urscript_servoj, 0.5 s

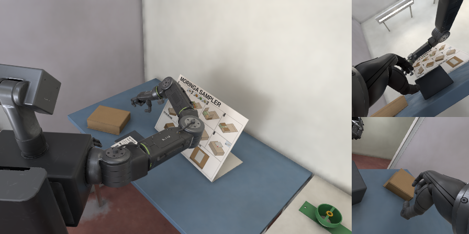R joints 79 51 -75 74 129 -68 -59, 574 -205 924, -4 29 -96, 27 92 27, 28, tips 13 11 90, 13 68 91, 5 37 63, -8 34 56, -18 33 50. L joints 7 39 -56 134 130 8 -100, 334 -58 884, 41 -79 -44, -28 35 -89, 39, tips 12 -14 104, 20 -65 105, 5 -65 105, -8 -34 55, -18 -33 50. Torso joints 628. Base. Camera -468 -378 1709, 79 0 -62, 3 -100 4
servoj([1.3704, 0.8849, -1.3089, 1.2876, 2.2460, -1.1854, -1.0264]) # right
rq_move(165) # right
set_thumb([0.013, 0.011, 0.090]) # right
set_index([0.013, 0.068, 0.091]) # right
set_middle([0.005, 0.037, 0.063]) # right
set_ring([-0.008, 0.034, 0.056]) # right
set_little([-0.018, 0.033, 0.050]) # right
servoj([0.1169, 0.6752, -0.9718, 2.3384, 2.2731, 0.1334, -1.7449]) # left
rq_move(132) # left
set_thumb([0.012, -0.014, 0.104]) # left
set_index([0.020, -0.065, 0.105]) # left
set_middle([0.005, -0.065, 0.105]) # left
set_ring([-0.008, -0.034, 0.055]) # left
set_little([-0.018, -0.033, 0.050]) # left
set_torso([0.628])
set_base([0.000, 0.000, 0.0000])

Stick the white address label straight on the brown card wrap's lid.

servoj([1.3714, 0.8833, -1.3108, 1.2871, 2.2421, -1.1840, -1.0258]) # right
rq_move(164) # right
servoj([0.0024, 0.5387, -0.9857, 2.3234, 2.1260, 0.1500, -1.7567]) # left
rq_move(131) # left
set_thumb([0.012, -0.013, 0.104]) # left
set_base([0.000, 0.000, 0.0001])
